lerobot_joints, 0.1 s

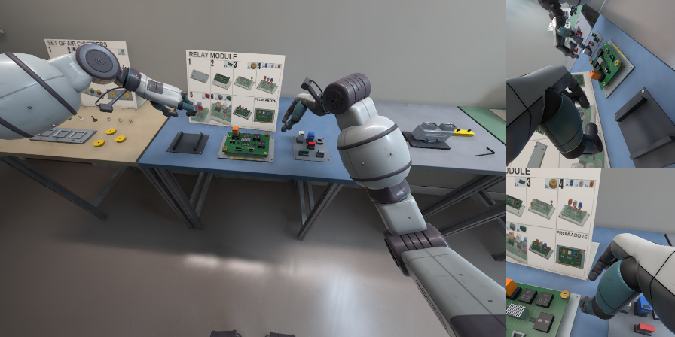R joints 67 27 -22 111 39 -85 54, 786 -103 102, 5 51 -86, 99 -13 -2, 21, tips 21 29 153, 23 87 155, 9 54 93. L joints 104 65 -70 101 108 -52 -74, 780 285 135, 49 -6 -87, 2 100 -6, 17, tips 25 -32 133, 25 -85 135, 9 -54 92. Torso joints 389. Base. Camera 228 3 494, 64 2 -77, 4 -100 0
{"right_j1.pos": 66.8, "right_j2.pos": 27.2, "right_j3.pos": -22.1, "right_j4.pos": 111.1, "right_j5.pos": 39.2, "right_j6.pos": -84.6, "right_j7.pos": 54.0, "right_grip.pos": 18, "right_thumb_x.pos": 21.4, "right_thumb_y.pos": 29.3, "right_thumb_z.pos": 152.8, "right_index_x.pos": 22.6, "right_index_y.pos": 86.7, "right_index_z.pos": 154.7, "right_middle_x.pos": 8.9, "right_middle_y.pos": 54.5, "right_middle_z.pos": 92.7, "left_j1.pos": 103.5, "left_j2.pos": 65.0, "left_j3.pos": -70.0, "left_j4.pos": 100.5, "left_j5.pos": 108.3, "left_j6.pos": -52.1, "left_j7.pos": -73.8, "left_grip.pos": 14, "left_thumb_x.pos": 24.6, "left_thumb_y.pos": -31.8, "left_thumb_z.pos": 133.0, "left_index_x.pos": 25.4, "left_index_y.pos": -84.7, "left_index_z.pos": 134.8, "left_middle_x.pos": 8.6, "left_middle_y.pos": -53.9, "left_middle_z.pos": 92.5, "t1.pos": 388.6, "forward.pos": 0.0, "left.pos": 0.0, "turn_left.pos": 0.0}

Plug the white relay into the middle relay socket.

{"right_j1.pos": 64.9, "right_j2.pos": 31.3, "right_j3.pos": -18.2, "right_j4.pos": 110.5, "right_j5.pos": 42.9, "right_j6.pos": -82.8, "right_j7.pos": 50.6, "right_grip.pos": 17, "right_thumb_x.pos": 21.2, "right_thumb_y.pos": 29.2, "right_thumb_z.pos": 152.8, "right_index_x.pos": 22.1, "right_index_y.pos": 87.0, "right_index_z.pos": 154.7, "right_middle_x.pos": 8.9, "right_middle_y.pos": 54.6, "right_middle_z.pos": 92.8, "left_j1.pos": 103.6, "left_j2.pos": 65.0, "left_j3.pos": -70.0, "left_j4.pos": 100.5, "left_j5.pos": 108.2, "left_j6.pos": -52.2, "left_j7.pos": -73.7, "left_grip.pos": 14, "left_thumb_x.pos": 24.8, "left_thumb_y.pos": -31.7, "left_thumb_z.pos": 132.9, "left_index_x.pos": 25.4, "left_index_y.pos": -84.6, "left_index_z.pos": 134.8, "left_middle_x.pos": 8.6, "left_middle_y.pos": -53.9, "left_middle_z.pos": 92.6, "t1.pos": 388.4, "forward.pos": 0.0, "left.pos": 0.0, "turn_left.pos": 0.0}
